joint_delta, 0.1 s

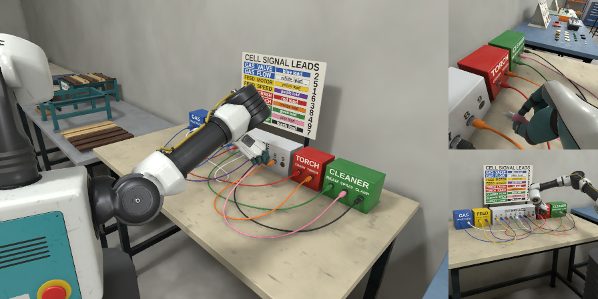R joints -18 119 74 -98 92 -18, 367 -663 95, 18 -47 -87, -93 -35 0, 3, tips 17 34 124, 16 59 125, 6 45 63, -10 43 56, -22 41 51. Torso joints 217. Base. Camera -472 -155 587, 84 -35 -42, -38 -92 1

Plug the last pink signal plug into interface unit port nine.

R500499500499501500497t501512496i502489496m500500500r500500500l501500500 B500500500
